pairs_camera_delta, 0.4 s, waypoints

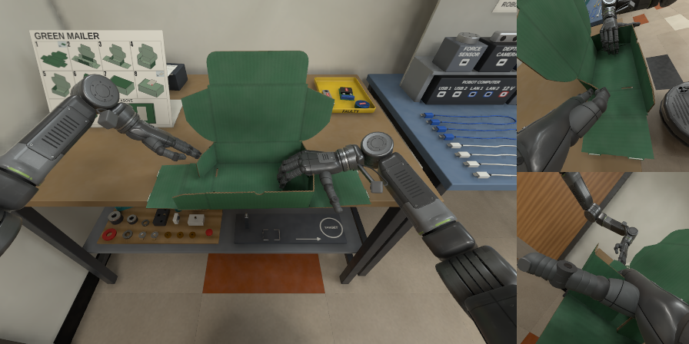R 94 40 623, -50 58 64, -87 -32 -38, 63, tips 122 2 33, 21 80 125, 4 81 125, -13 81 122, -28 83 109. L -247 -3 602, -4 88 48, -88 20 -43, 44, tips 54 -91 68, 26 -146 94, 4 -153 102, -17 -145 98, -39 -123 85. Base. Head 0 37. Camera 1262, 0 -69 -73

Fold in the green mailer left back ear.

R: position x=-2 y=+12 z=+8 rotation rx=-1.7 ry=-0.7 rz=+0.2 grip=-1 thumb thumb_x=+0 thumb_y=-2 thumb_z=+0 index index_x=+0 index_y=+0 index_z=+0 middle middle_x=+0 middle_y=+0 middle_z=+1 ring ring_x=+0 ring_y=+1 ring_z=+0 little little_x=+0 little_y=+0 little_z=+0 | L: position x=+48 y=+17 z=-40 rotation rx=+6.8 ry=-11.0 rz=+6.7 grip=+2 thumb thumb_x=+0 thumb_y=+0 thumb_z=+0 index index_x=+6 index_y=-5 index_z=-8 middle middle_x=+0 middle_y=+0 middle_z=+0 ring ring_x=+0 ring_y=+0 ring_z=+0 little little_x=+0 little_y=+0 little_z=+0 | base forward=+0 left=+0 turn_left=+0.0
